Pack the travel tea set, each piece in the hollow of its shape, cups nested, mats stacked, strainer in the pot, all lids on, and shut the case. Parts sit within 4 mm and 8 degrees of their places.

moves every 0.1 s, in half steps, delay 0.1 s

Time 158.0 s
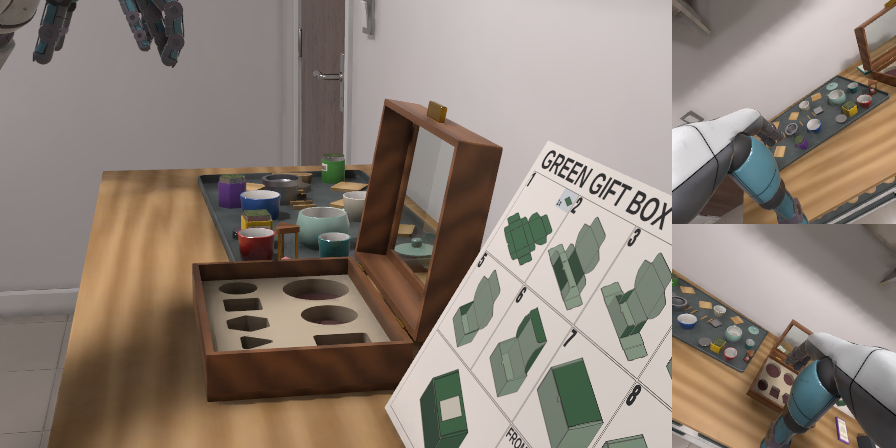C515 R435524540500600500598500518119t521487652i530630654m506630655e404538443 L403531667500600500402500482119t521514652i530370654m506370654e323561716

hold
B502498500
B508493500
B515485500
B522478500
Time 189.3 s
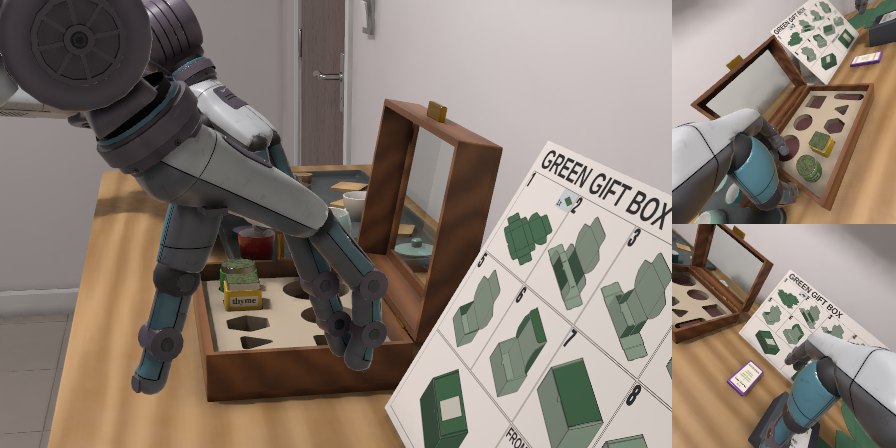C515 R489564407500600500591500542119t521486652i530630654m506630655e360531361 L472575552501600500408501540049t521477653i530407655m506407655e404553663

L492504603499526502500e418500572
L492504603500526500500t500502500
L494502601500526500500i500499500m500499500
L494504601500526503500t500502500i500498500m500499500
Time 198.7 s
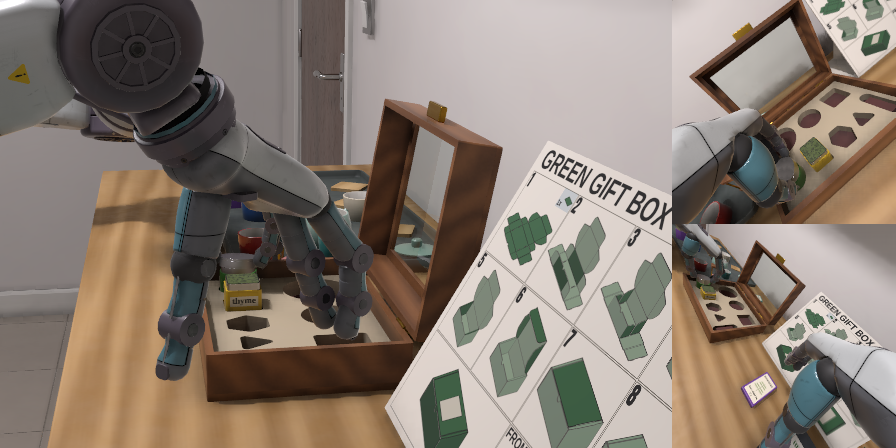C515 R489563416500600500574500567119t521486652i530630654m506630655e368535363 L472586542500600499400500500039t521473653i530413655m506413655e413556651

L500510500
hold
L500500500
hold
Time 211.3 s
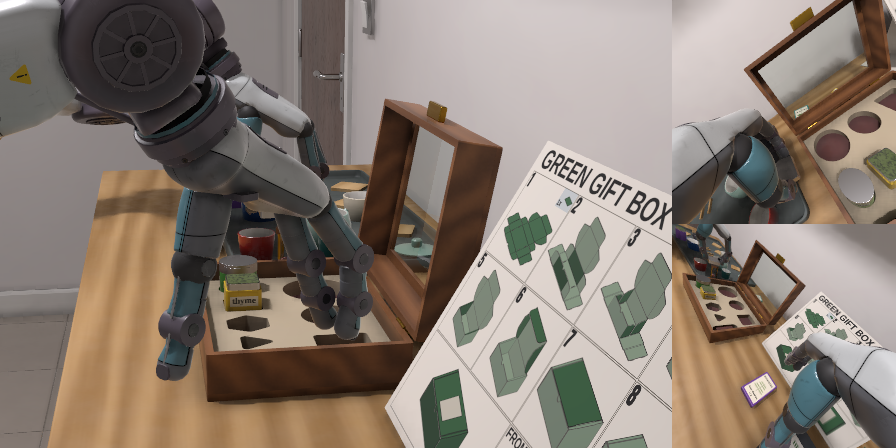C515 R489563416500600500574500567119t521486652i530630654m506630655e368535363 L482574563500600500401500487039t522472653i529413654m506413654e405551662

L483500410500498500500
L484502409502496501500e551498430
L484502409
L484502409500496500500t502495499i499503500m500503499
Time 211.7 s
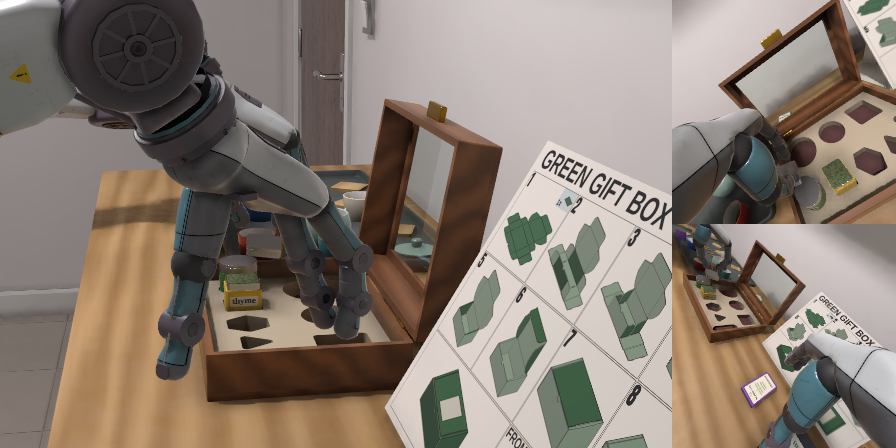C515 R489563416500600500574501567119t521486652i530630654m506630655e368535363 L479574543500600500401500484025t521463651i530419653m506417654e416550648

L500500503500500500500t501507502i500495502m500499501e497500503
Lt500504502i500498502m500502501
Lt499502502i500500501m500503501
L499502504t500497501i500504500m500504500
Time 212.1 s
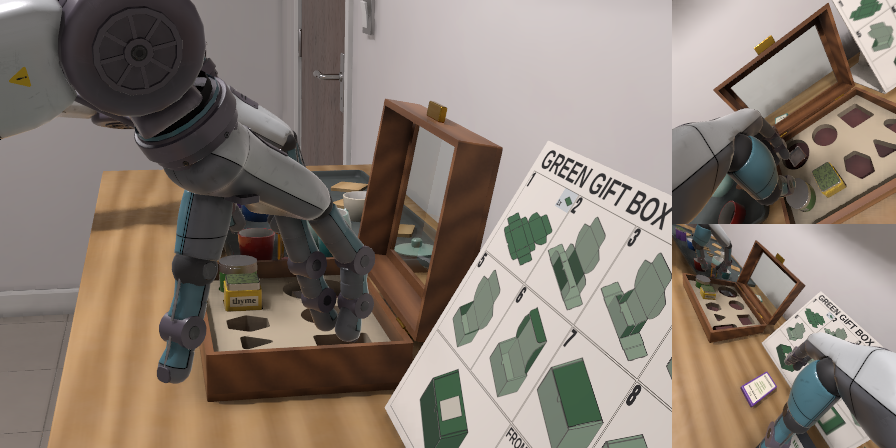C515 R489563417500600500574500567119t521486652i530630654m506630655e368534363 L478574541500600500401500484028t521466653i530417654m506418654e419549643

Lt500496500i500504500m500505500
Lt500495500i500504500m500505500
Lt500496500i500504500m500505500
Lt500496500i500504500m500505500
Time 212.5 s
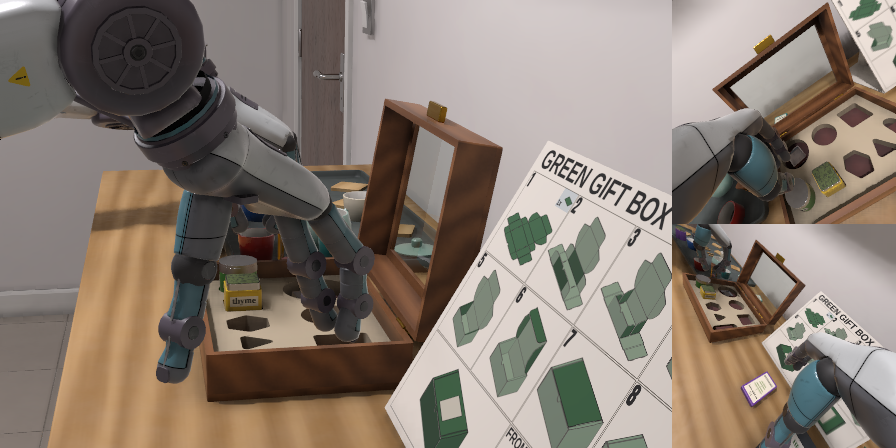C515 R489564416500600500574500567119t521486652i530630654m506630655e368534363 L478574541500600500401500484017t521461653i530422654m506424654e419550644

Lt500496500i500504500m500505500
Lt500496500i500504500m500505500
Lt500496500i500505500m500505500
L500500500t500496500i500505500m500505500
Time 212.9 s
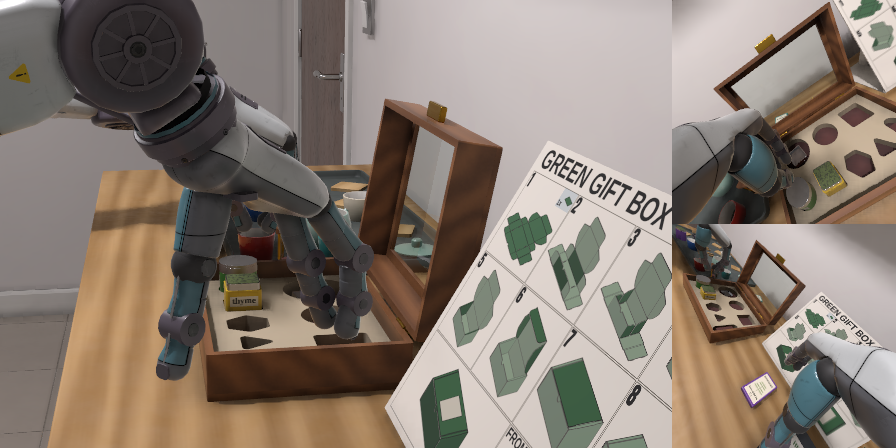C515 R489563416500600500574500567119t521486652i530630654m506630655e368534363 L478574541500600500401500484007t522456653i530427655m506430654e419550644

Lt500496500i500505500m500505500
Lt500498501i500501501
Lt499511503i499485504m500506495
Lt499530504i496467504m502516472
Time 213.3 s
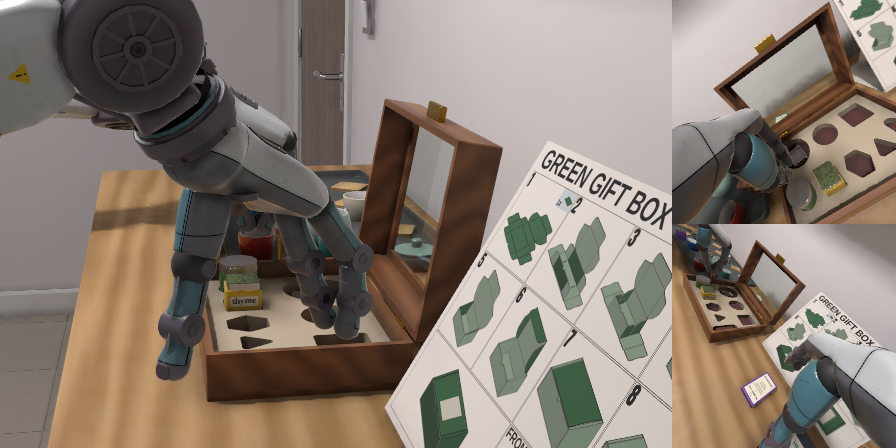C515 R489563416500600500574500567119t521486652i530630654m506630655e368534363 L478574541500600500401500484000t522453654i530431655m506436654e419550644

Lt501543501i494452499m503514451
Lt501545497i494461496m502502449
Lt500532495i495473494
Lt499519495i497486496
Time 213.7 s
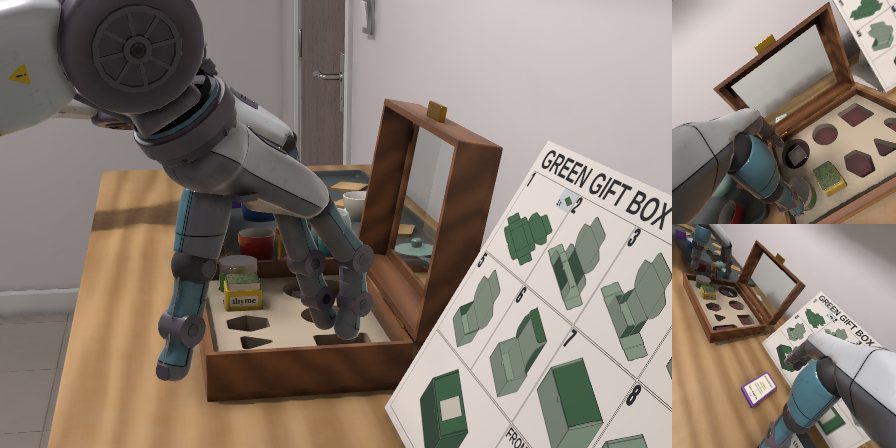C515 R489563416500600500574500567119t521486652i530630654m506630655e368534363 L478574541500600500401500484066t522501655i524380656m509449599e419550644

Lm500499497
Lt500504499
Lt500501500i500501500
L503502500500506500500i500502501
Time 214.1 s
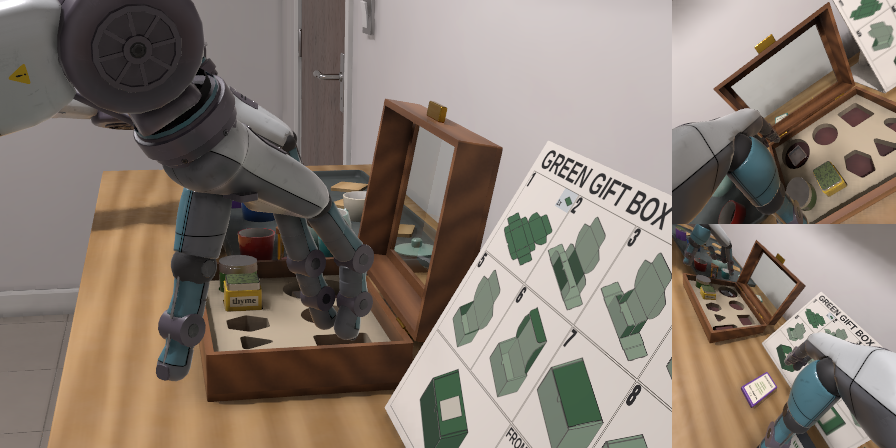C515 R489563416500600500574500567119t521486652i530630654m506630655e368534363 L478574541500600500401500484086t521514652i521370653m509446593e419550644

L507504498500514500500t500496501
L511504499500522500500t500496501i500503501
L514506499500528500500t500495501i500505501
L515506498498530499500
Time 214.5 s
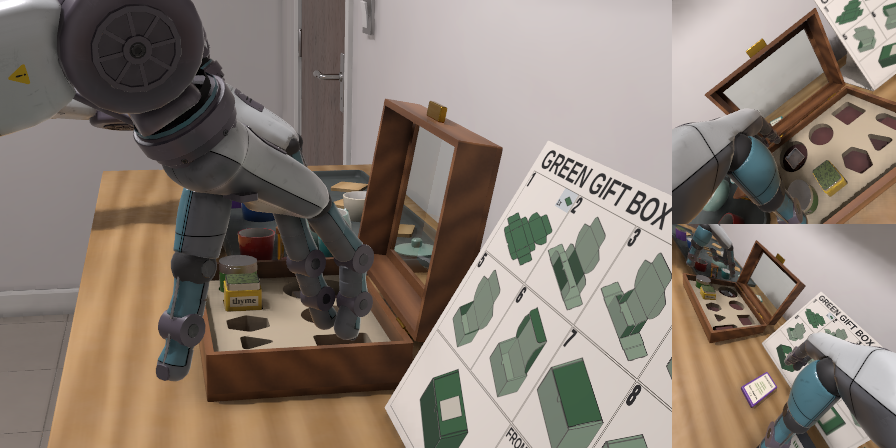C515 R489563416500600500574500567119t521486652i530630654m506630655e368534363 L480575541500600501400500496080t521510653i522373654m509446593e418550645

L517506496498530499500t500497500i500504500
L515504498499532502500i500503501
L515506498499532502500t500495501i500506501m500500499e490502515
L515506498498530499500t500498500i500503500m500499500
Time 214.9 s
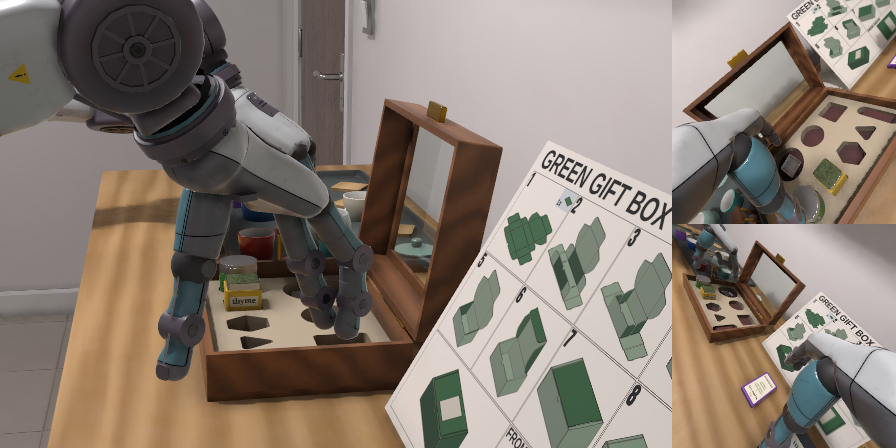C515 R489563416500600500574500567119t521486652i530630654m506630655e368534363 L483576540500600501402499520073t521506653i522379655m509446593e415552648

L515506498498530499500t500496500i500504500
L515506498497530500500t500497500i500503500m500500501
L515506498497530500500t500496500i500504500
L515506498500530500500t500496500i500504500
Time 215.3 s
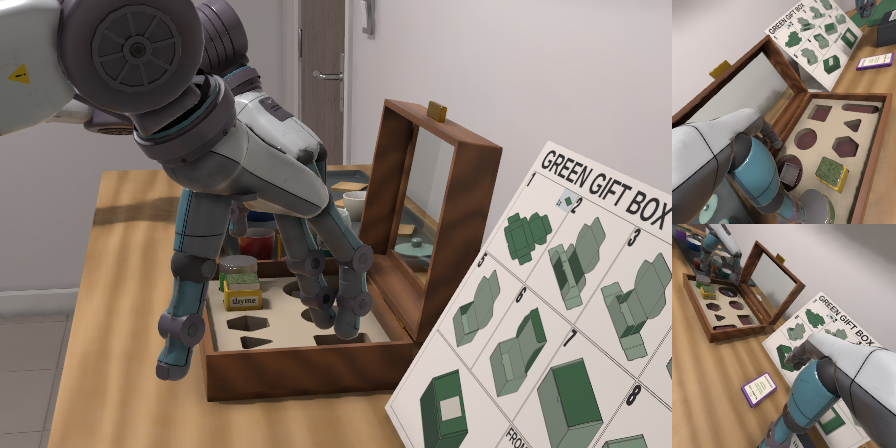C515 R489563416500600500574500567119t521486652i530630654m506630655e368534363 L487578540500600501409500542066t521501653i522384655m509445593e414553650

L515506498500532500500t500496500i500504500
L517506496499532502500t500496500i500504500
L515508498497530500500t500496500i500504500
L515508498498530499500t500496500i500504500e501502498
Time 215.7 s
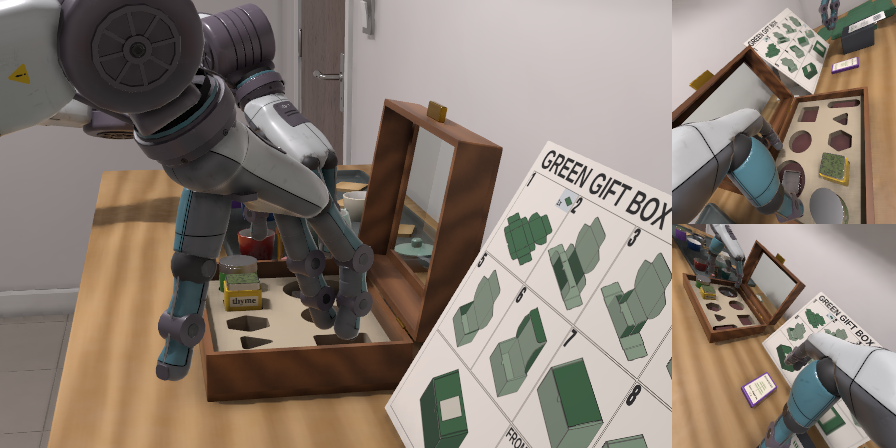C515 R489563416500600500574500567119t521486652i530630654m506630655e368534363 L490579539500600501422499562058t522496653i522390655m509446593e414554650

L515508498500530500500t500496500i500504500
L515506498499530502500t500496500i500504500
L515506498499530502500t500496500i500504499
L515506498500530500500t500496500i500504496
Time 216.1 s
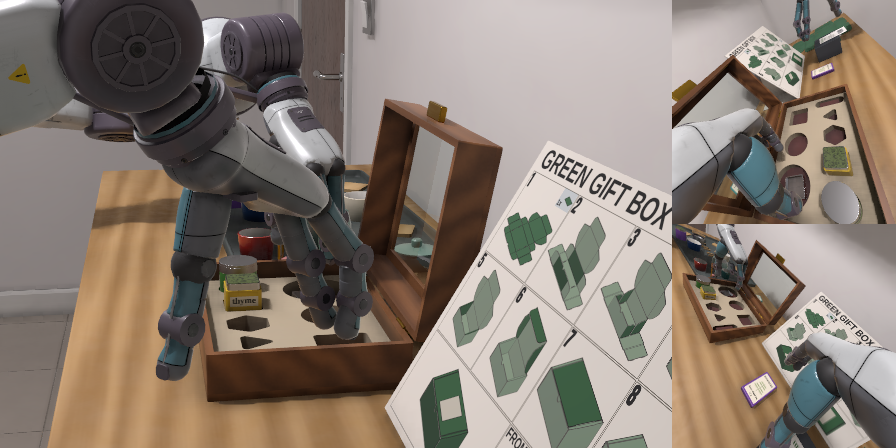C515 R489563416500600500574500567119t521486652i530630654m506630655e368534363 L493580538500600500438500579051t522492653i522395655m509446593e415555649

L517506496500530500500t500497499i500505492
L514506496500528500500t500496496i500504492
L513506498500524500500t500496493i501503493
L510504498500518500500t500496493
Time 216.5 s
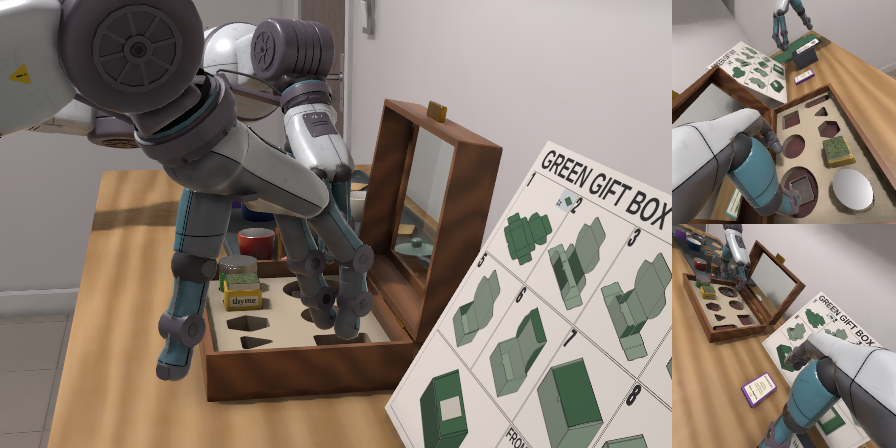C515 R489563416500600500574500567119t521486652i530630654m506630655e368534363 L497582538500600500457500590042t522486651i522402646m509446593e417557645

L506502500500512500500t500498495
Lt500498498i500501500m500500499
Lt501498497i500499500
L501500498
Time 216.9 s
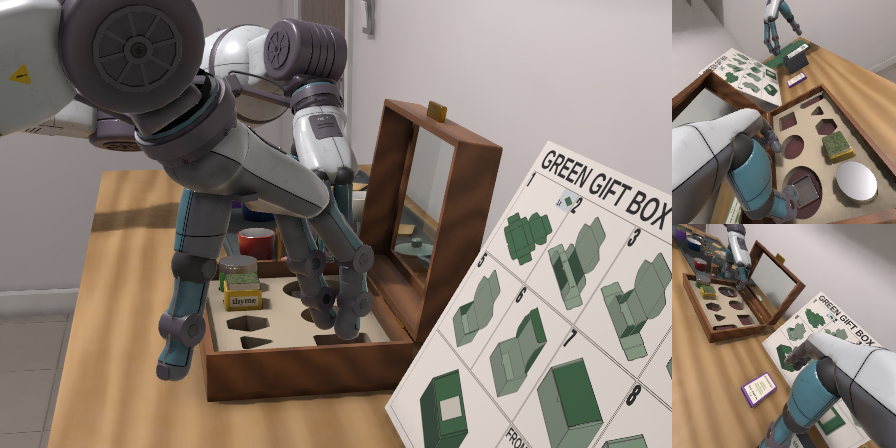C515 R489563416500600500574500567119t521486652i530630654m506630655e368534363 L498582537500600500464500593038t522483645i523403644m509446593e418558642

Li500499500
hold
Lt518492502i500488502m500500507
Lt549470498i503460500m498487539
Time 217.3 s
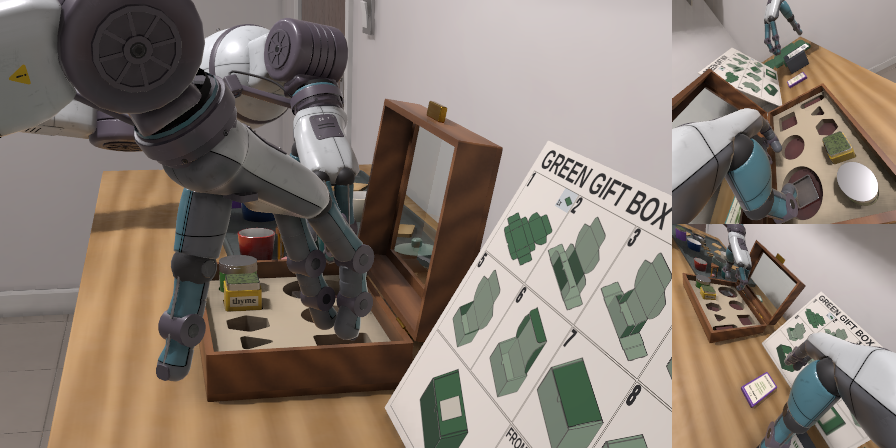C515 R489563416500600500574500567119t521486652i530630654m506630655e368534363 L498582537500600500464500593037t523481643i523402644m509446593e418558642

Lt564445482i505437487m496434561
Lt549426462i510441477m498380533
Lt510424453i510468482m500382491
Lt483442463i509488491
